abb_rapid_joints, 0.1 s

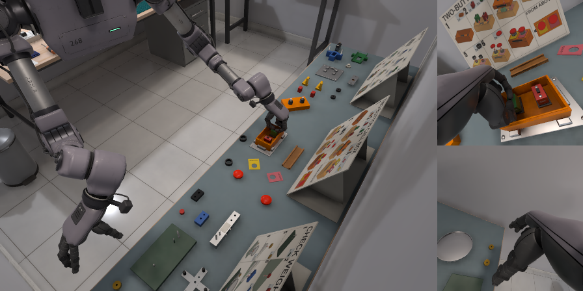R joints 28 1 97 140 111 -110, 562 -288 1038, 11 -1 -99, 5 -100 2, 96, tips 15 -12 123, 26 105 124, 5 106 125, -16 106 122, -40 102 103. L joints -13 33 88 16 -39 37, 415 510 839, 7 -8 -99, -90 -44 -3, 0, tips 15 -34 107, 21 -51 108, 5 -45 63, -12 -43 56, -28 -40 51. Torso joints 576. Base. Camera 988 -228 1720, -55 41 -73, 62 79 -2
T_ROB_R: MoveAbsJ [27.9,1.2,97.4,140.5,111.0,-110.4], vmax, fine, tool0;
T_ROB_R: g_MoveTo 96.0;
T_ROB_R: Set_thumb [15.0,-12.0,123.1];
T_ROB_R: Set_index [25.9,105.4,124.4];
T_ROB_R: Set_middle [5.0,106.3,125.3];
T_ROB_R: Set_ring [-16.1,106.2,121.7];
T_ROB_R: Set_little [-39.7,102.0,103.2];
T_ROB_L: MoveAbsJ [-12.9,33.1,88.4,16.1,-39.3,37.0], vmax, fine, tool0;
T_ROB_L: g_MoveTo 0.0;
T_ROB_L: Set_thumb [14.7,-33.7,106.7];
T_ROB_L: Set_index [21.3,-51.3,108.4];
T_ROB_L: Set_middle [5.0,-44.8,62.7];
T_ROB_L: Set_ring [-11.8,-43.1,55.9];
T_ROB_L: Set_little [-27.7,-40.0,50.6];
Set_torso [576.2];
Set_base [0.0,0.0,0.0];

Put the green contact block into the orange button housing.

T_ROB_R: MoveAbsJ [28.0,1.2,97.5,140.4,111.2,-110.6], vmax, fine, tool0;
T_ROB_L: MoveAbsJ [-13.1,33.4,88.8,16.2,-40.2,37.3], vmax, fine, tool0;
T_ROB_L: Set_thumb [17.7,-51.1,99.9];
T_ROB_L: Set_index [20.4,-37.8,98.5];
T_ROB_L: Set_middle [5.0,-44.9,63.5];
T_ROB_L: Set_ring [-11.7,-43.1,55.9];
T_ROB_L: Set_little [-27.4,-39.6,51.0];
Set_torso [575.1];
Set_base [0.1,0.1,0.0];
